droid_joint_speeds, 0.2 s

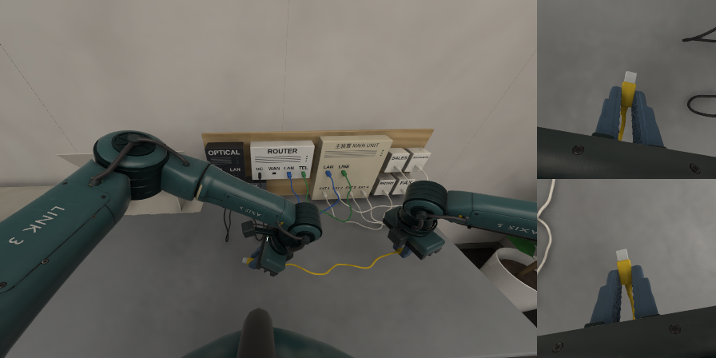R joints 97 75 -113 122 -111 84 -53, 373 -377 887, 8 -27 -96, -97 -24 -1, 14. L joints 96 -4 -115 95 -90 96 -5, 367 20 877, 13 50 -86, 97 -24 0, 14. Torso joints 386. Base. Camera 116 -4 1329, 80 -4 -60, -5 -100 0

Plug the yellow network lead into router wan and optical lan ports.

[0.32, -0.51, -0.13, 0.00, 0.10, 0.03, -0.23, 1.00, 0.28, 0.25, 0.03, 0.30, -0.21, -0.07, -0.67, 1.00, -0.015, 0.000, 0.000, 0.00]
